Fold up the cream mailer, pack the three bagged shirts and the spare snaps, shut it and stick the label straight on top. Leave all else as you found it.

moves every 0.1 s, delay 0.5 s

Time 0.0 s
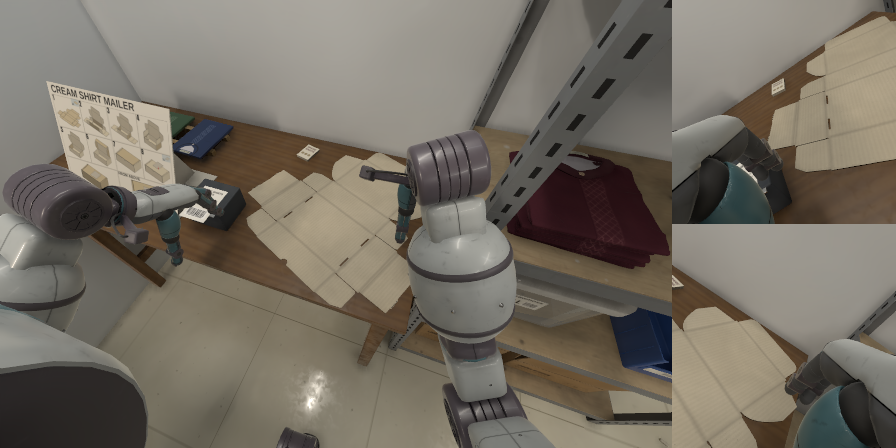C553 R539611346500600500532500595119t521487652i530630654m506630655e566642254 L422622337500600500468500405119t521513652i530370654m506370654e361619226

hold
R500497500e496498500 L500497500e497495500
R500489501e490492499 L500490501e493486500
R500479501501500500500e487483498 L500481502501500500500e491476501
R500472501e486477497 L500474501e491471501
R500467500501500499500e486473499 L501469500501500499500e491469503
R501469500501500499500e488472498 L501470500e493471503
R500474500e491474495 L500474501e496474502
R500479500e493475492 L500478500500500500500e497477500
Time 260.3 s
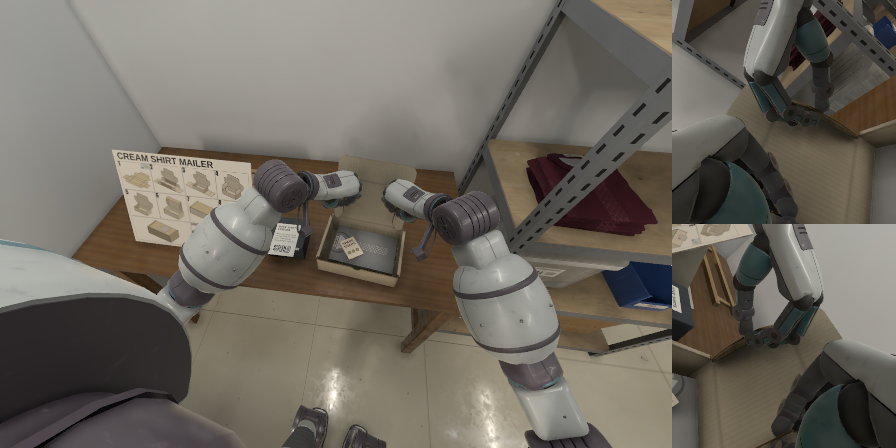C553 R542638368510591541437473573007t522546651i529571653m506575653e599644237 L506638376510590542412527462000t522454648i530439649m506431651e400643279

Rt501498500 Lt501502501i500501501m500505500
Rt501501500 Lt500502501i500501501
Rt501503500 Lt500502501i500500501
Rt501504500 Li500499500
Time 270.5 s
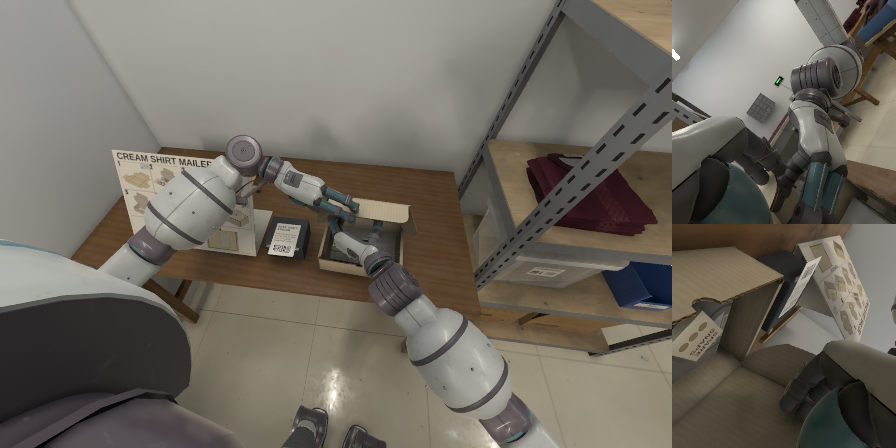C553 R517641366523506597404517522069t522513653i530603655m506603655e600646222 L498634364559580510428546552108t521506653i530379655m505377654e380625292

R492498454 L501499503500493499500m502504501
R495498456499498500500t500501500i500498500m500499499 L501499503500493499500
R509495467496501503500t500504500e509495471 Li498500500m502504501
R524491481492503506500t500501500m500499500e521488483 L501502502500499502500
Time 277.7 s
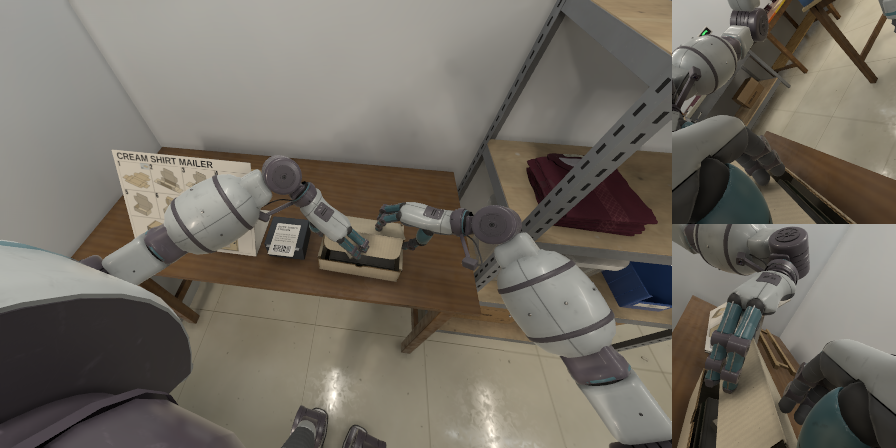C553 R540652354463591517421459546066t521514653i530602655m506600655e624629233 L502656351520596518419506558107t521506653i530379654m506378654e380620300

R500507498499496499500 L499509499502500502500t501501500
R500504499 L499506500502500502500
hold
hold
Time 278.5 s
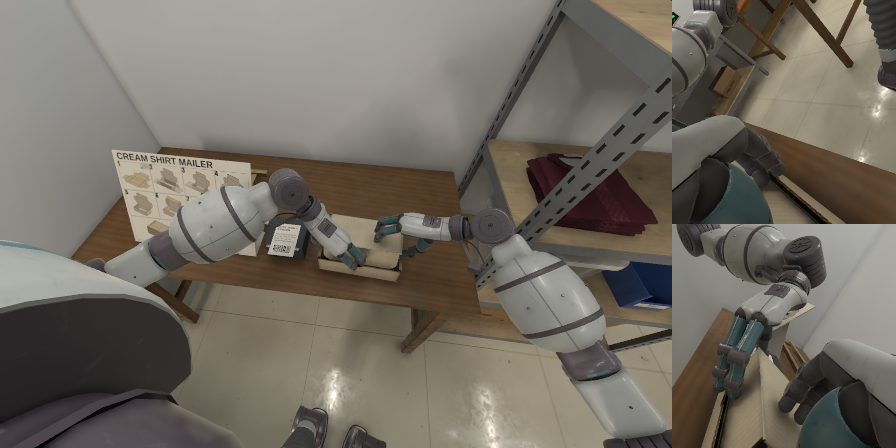C553 R540657352461591512416459537066t521514653i530602655m506600655e623630235 L501663349513596524420496559107t521506653i530379654m506379654e380621299

R501500500 L499500501
R503500499499500496500 L496498500
R505499499498500494500i500499500m500501500 L492492499
R504499500 L488478498
R501501500499499497500m500501500 L485468496499498499500
R498503500498498494500 L482472495498493496500m499500500
R496504499497496489500i500497500 L481484495495489493500m500498500
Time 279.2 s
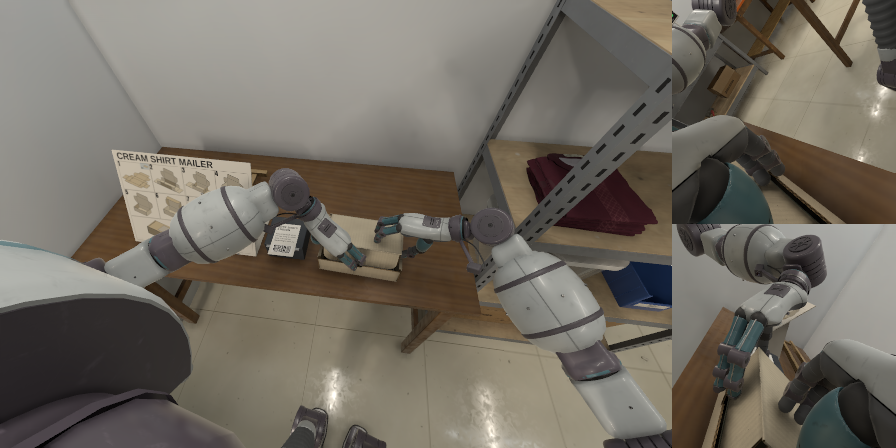C553 R541657352463592512416461537066t521515653i530603655m506600655e623629235 L500662349513596524420496559107t522506653i530379654m506378655e379620299

R494505499496495486500 L481492496494486491500
R494504500496494485500 L483494498495486491500m501499500
R496504500i500498500 L490497498497490494500
R499502500499499496500
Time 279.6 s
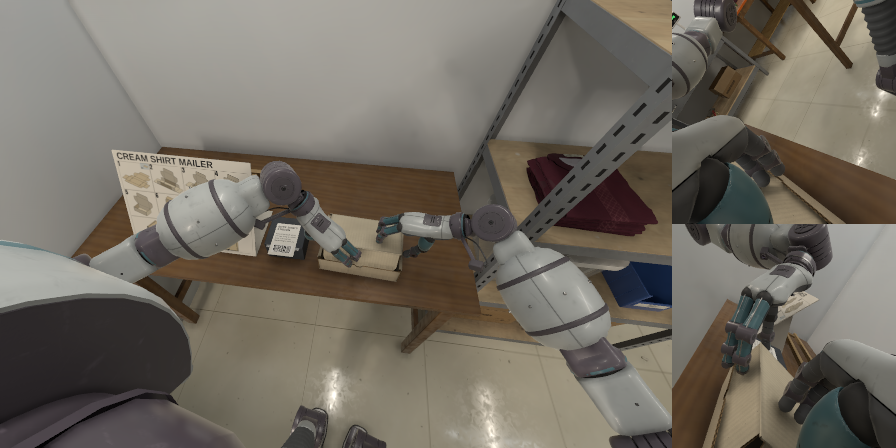C553 R542657352468594510413467537067t521515653i530603655m506601655e625627237 L494652348514596524417498556106t522506653i530378654m505380655e372614298

R501501499
hold
Ri500501500
hold
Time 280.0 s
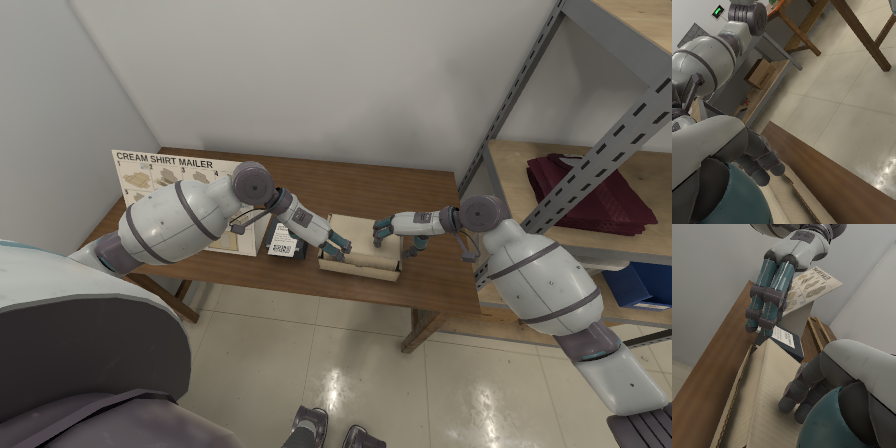C553 R541659351484599504407484532065t521515653i530600655m506601655e625624246 L489650346520596520409510541107t522506653i530379654m506379655e363610288

L499500500
hold
hold
R500501500500499499500 L499500500499499499500i500501500
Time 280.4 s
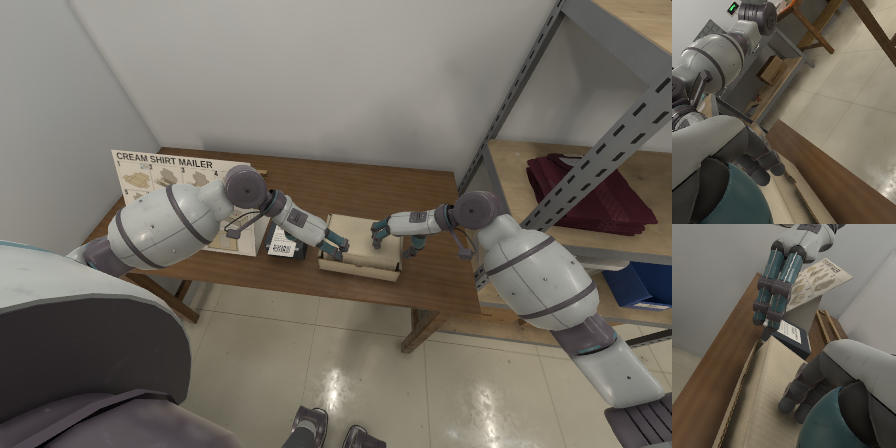C553 R541659351485599504407485533065t521515653i530600655m506601655e625624246 L488650346521596520409511540107t522506653i530379654m506379655e362610287

R498503500498497494500 L493497499498494496500t500497500i500505500m500503500
R496505500497496488500 L486495497496488493500t500493500i500508500m500507500
R495507501497495484500 L482495495494485491500t500490500i500510500m500510500e478490465
R495507501497495483500 L481496494494484490500t500490500i500510500m500511500e480492461
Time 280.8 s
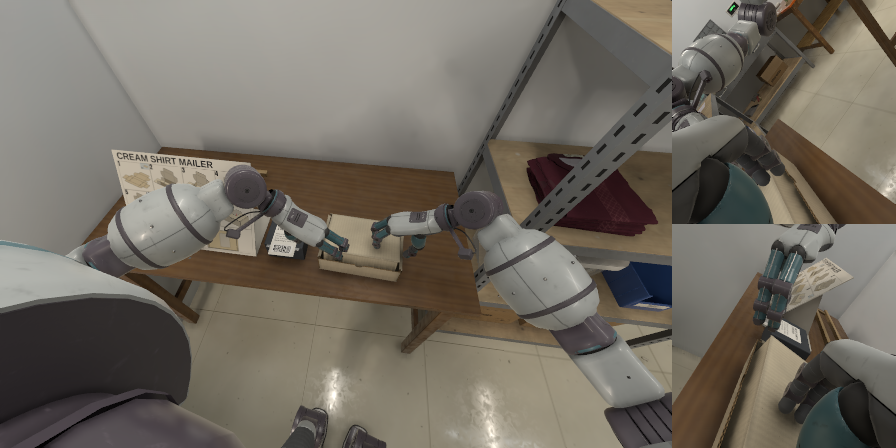C553 R541659351486599504407485533066t521515653i530601655m506601655e625624246 L488650346521596520409512540107t522506653i530379654m506379655e362610287

R497505500497496486500i501500500 L483497493494484490500t500490500i500510500m500510500
R499505500498498489500 L484498493495484490500t500489500i500510500m500510500
R500502500499500493500 L484499492495484490500t500490500i500511500m500511500
R500500500i500499500 L484501491495484490500t500491500i500511500m500511500
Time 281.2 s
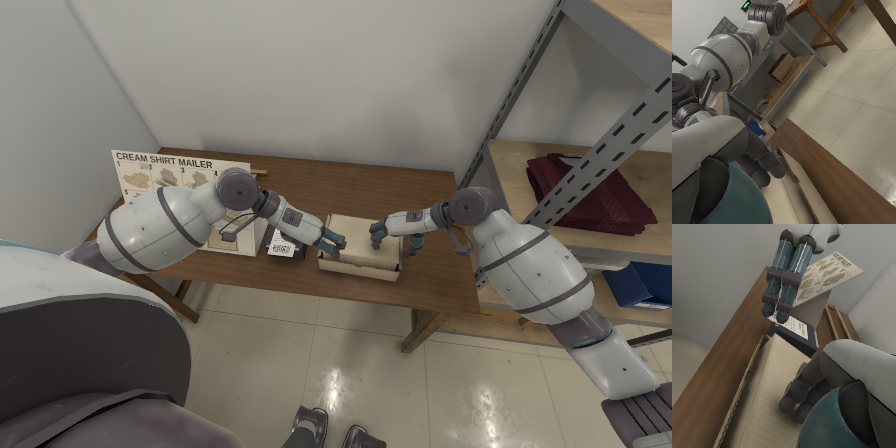C553 R540661351499600500404499528066t521515653i529602655m506601655e624622252 L484648345526595518406521526092t522499654i530387654m506385655e356607279

R501489500 L484503490494483490500t500491500i500511500m500511500
R502478500i500498500 L485502491494483490500t500491500i500505500m500511500
R501478501i500499500 L486503489495484491500t500491500i500505500m500506500
L486504487495484491500t500499499m500501499
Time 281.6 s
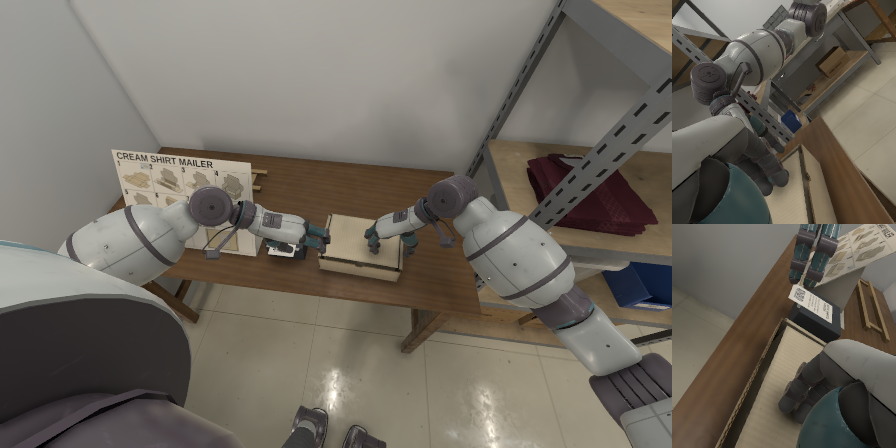C553 R540662351514599498404514524066t521515653i530602654m506601654e623620260 L478646343534592518406534505069t522488654i530399654m506397655e350605262

L486506487496484491500t501489498i500511499m500505499
L487506487497483492500t500499500i500501500m500501500
L488506487501482494500t500498500i500501500m500501500
L488506487504482496500t499501501i500496501
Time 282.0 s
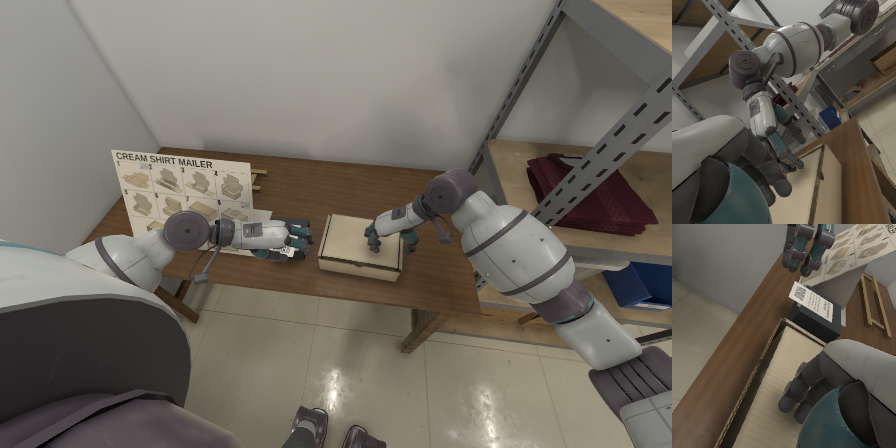C553 R540656351515599498404515525066t521515653i530601654m506601655e624617261 L472647338544588520415548477044t522475654i529410654m506412655e350607241

L488507487505481497500
L489508488506481497500
L489510490506481497500
L490512493506481497500
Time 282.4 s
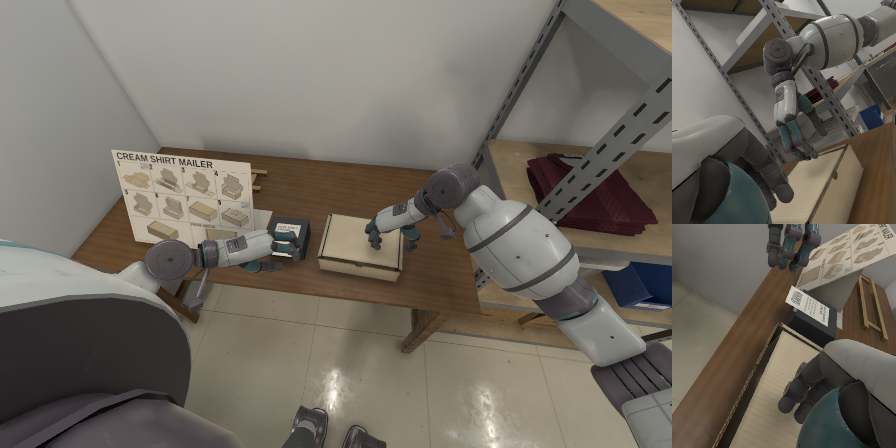C553 R540655351515599498404516525066t521515653i530601654m506601655e624617261 L466649333548583527429556456036t522471653i529415654m506414654e356609217

L492514498505481497500
L495516502505481498500
L499515506505481497500e559523468
L501514508506481497500e560523475
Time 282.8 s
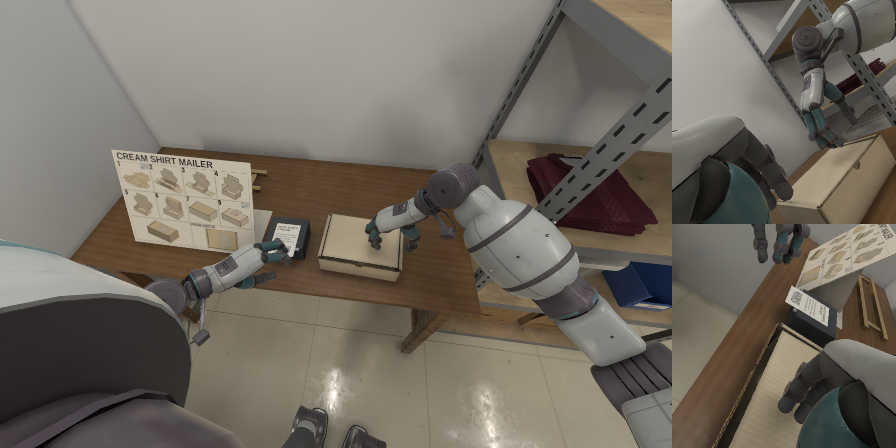C553 R540655351515599498404516525066t521515653i530601654m506601655e624618262 L462651330543579544443561445037t521470653i529413655m506414654e369611193

L502513510506481497500e557521481
R500500500 L502514510505481498500e552519487
L503514511505481497500e546518493
L503513510505483497500
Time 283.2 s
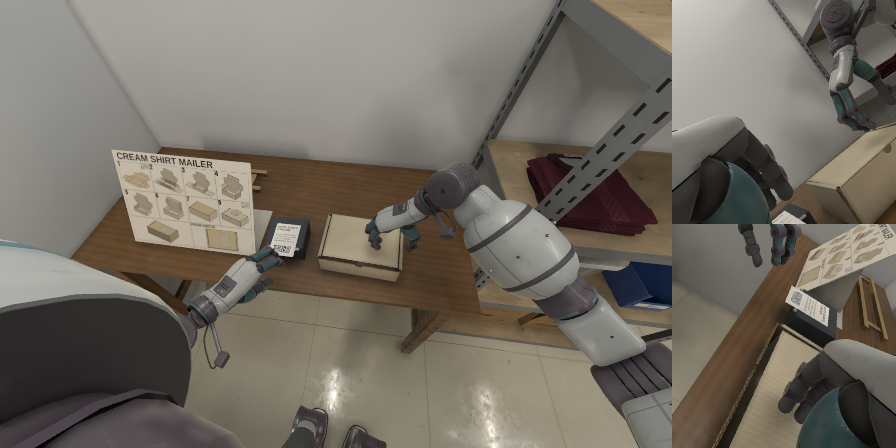C553 R540655351515599498404516525066t521515653i530601654m506601655e624618262 L458657330532574559462568437037t521470653i529413655m506414654e389617178

L502507507503489498500
L501504502501495500500
hold
hold
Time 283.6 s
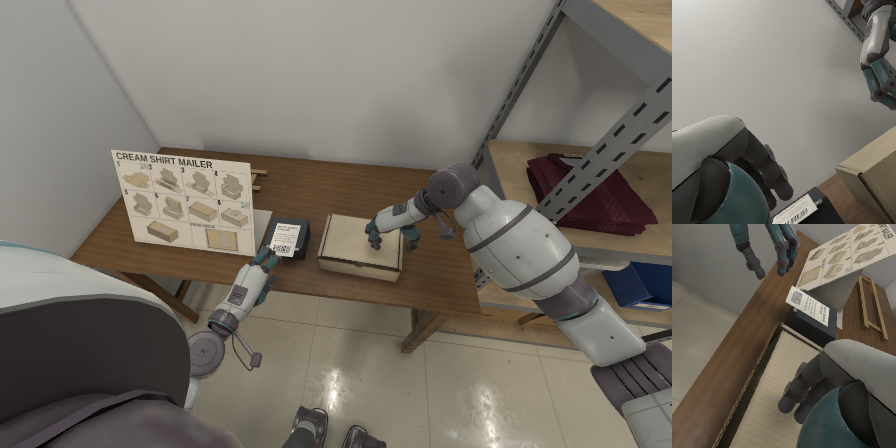C553 R540655350515599497404516525066t521515653i530601654m506601655e623618261 L458663335516567573485575435037t521470653i529413655m506414654e409625173

hold
hold
Le494499502
Le483498506
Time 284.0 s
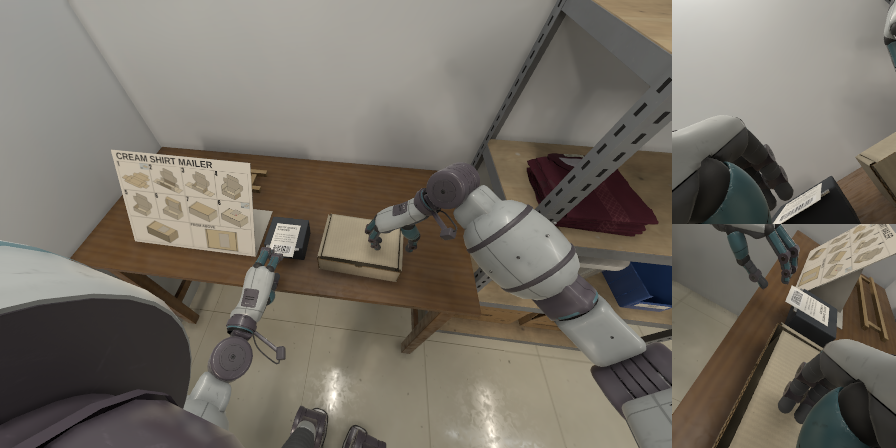C553 R540655351516599498404516525066t521515653i530601654m506601655e623618261 L458664337509564576493577436037t521470653i529413655m506414654e416628173

Le475497510
L499501500e470496513
Le466495515
Le463494518
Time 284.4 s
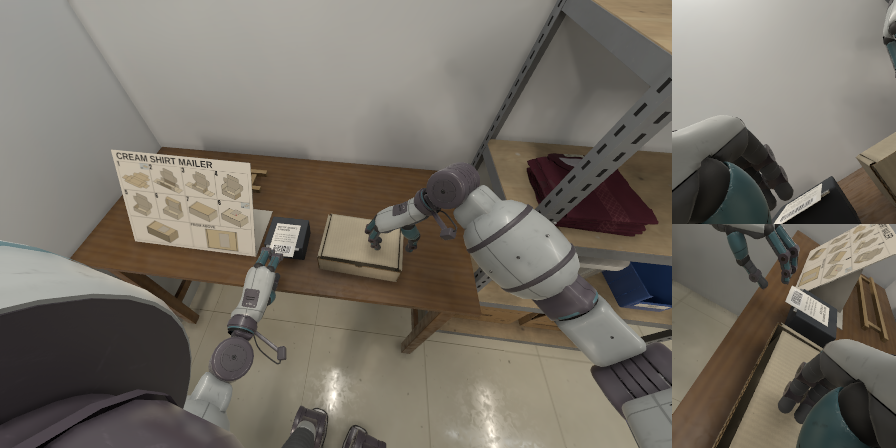C553 R540655351516599498404516525066t521515653i530601654m506601655e623618262 L458664337509564576492577436037t521470653i529413655m506414654e415628173

Le462493521
Le462492523
Le462492526
Le463491528
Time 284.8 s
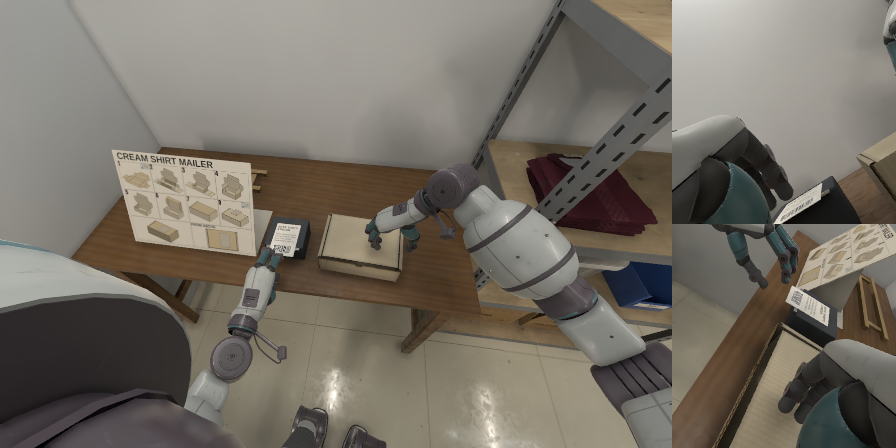C553 R540656351516599498404516525066t521515653i530601654m506601655e623618261 L458665337509564576493577436037t521470653i529413655m506414654e403626178

Le464491530
Le467490531
Le467490533
Le469490535
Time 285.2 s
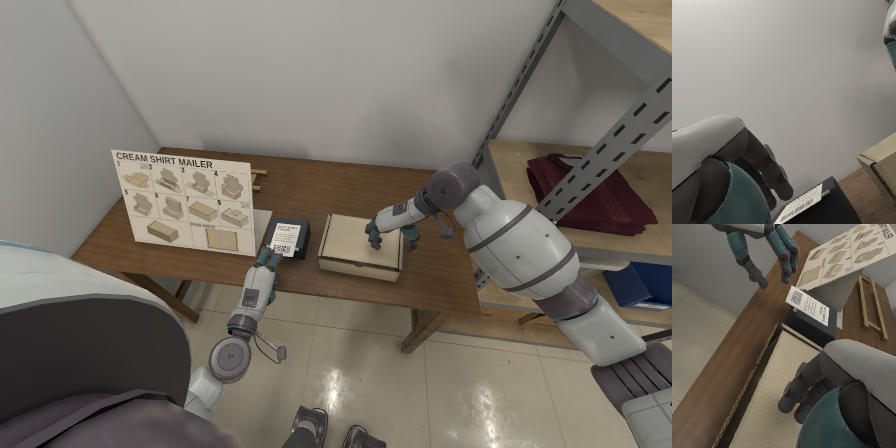C553 R540656351516599498404516525066t521515653i530601654m506601655e624617262 L459665337509564576493577436037t521470653i529413655m506414654e388624187

Le470489536
Le473489535
Le475489538
Le479490537
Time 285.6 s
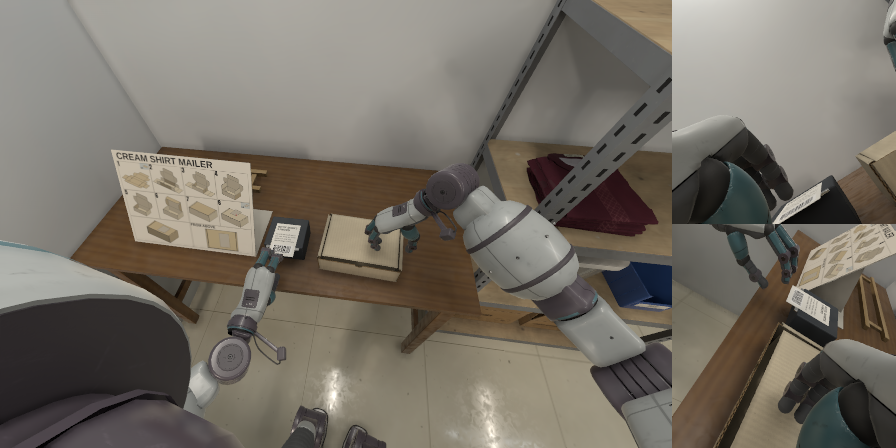C553 R540655351516599498404516525066t521515653i530601654m506601655e624617262 L458664337509564576493577437037t521470653i529413655m506414654e373620199

Le485492527
hold
hold
hold
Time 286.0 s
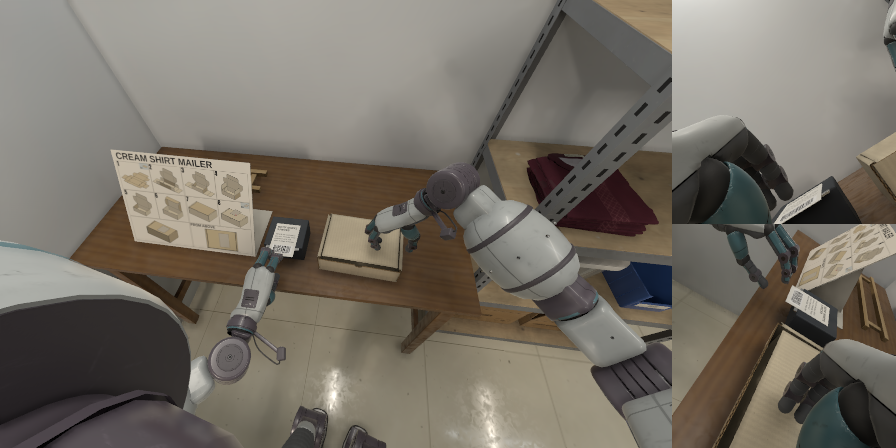C553 R540655352516599498404516525066t521515653i530601654m506601655e624617262 L459664338509563577493577437037t521470653i529413655m506414654e362615215

hold
hold
L501501518
L503502534
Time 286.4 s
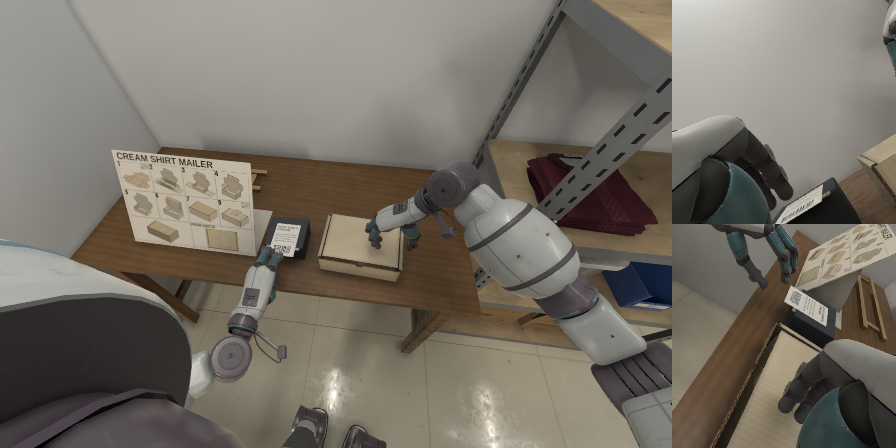C553 R540656351516599498404516525066t521515653i530601654m506601655e624617262 L459665337509564576493577436037t521470653i529413655m506414654e358613221

L503502537500499500500
L503501526
L501500513
L500499504
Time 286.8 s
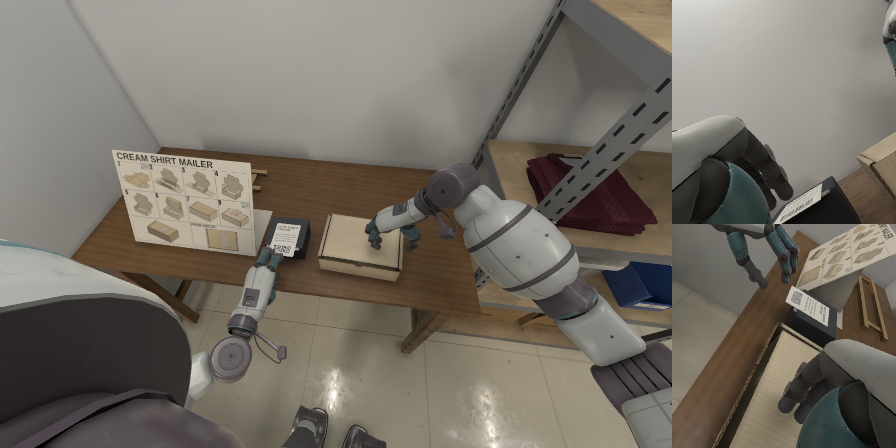C553 R540656351516599498404516525066t521515653i530601654m506601655e624618262 L459665342509564576492577437037t521470653i529413655m506414654e359614223

L500500500
Lt500497500i500503500m500501501
Lt500494500i500507500m500504501
Lt500494500m500505500
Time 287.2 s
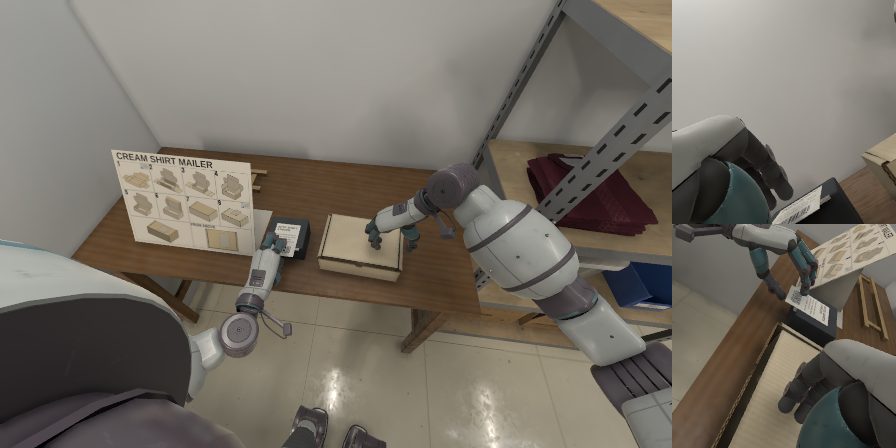C553 R540656351516599498404516525066t521515653i530601654m506601655e623617261 L459665351508564576493577436037t521470653i529413655m506414654e362619228

Lt500495500i500507500m500506500
Lt500495500i500507500m500506500
Lt500496500i500507500m500506500
Lt500495500i500507500m500506500
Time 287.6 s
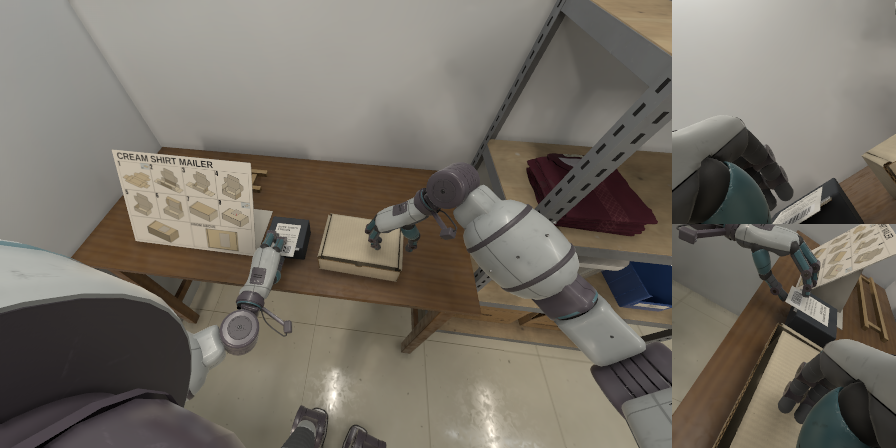C553 R540656351516599498404516525066t521515653i530601654m506601655e624617262 L460665351509564576493577436032t521468653i529416655m506415655e362619229

Lt500495500i500507500m500506500
Lt500495500i500507500m500506500
Lt500495499i500506499m500506499
Lt500495500m500506499
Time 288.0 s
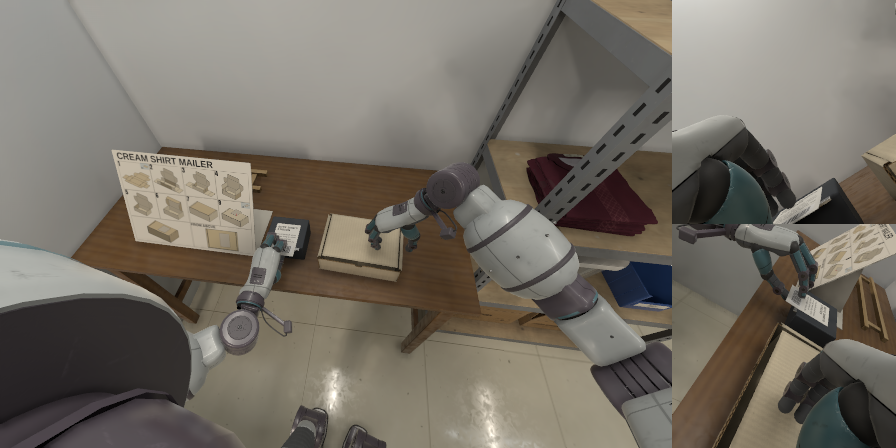C553 R540656351516599498404516525066t521515653i530601654m506601655e624617262 L460665351509564576493577436017t522461653i529425655m506423655e362619229

Lt500499500m500501500
Lt501489496i500511496m500502498
Lt502477491i499518493m500506497
Lt503470486i499524489m500509495
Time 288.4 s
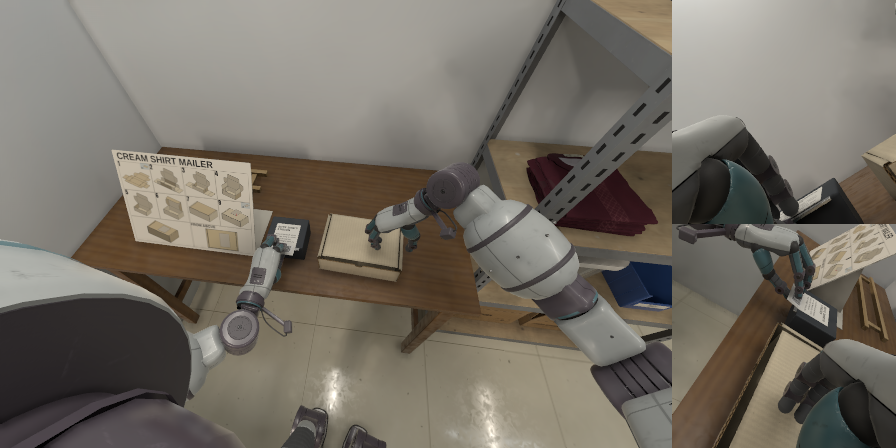C553 R540656351516599498404516525066t521515653i530601654m506601655e624617262 L460665351509564576493577436004t522456653i529433656m506430655e362619229

Lt503473488
Li500525489m501509496
hold
hold
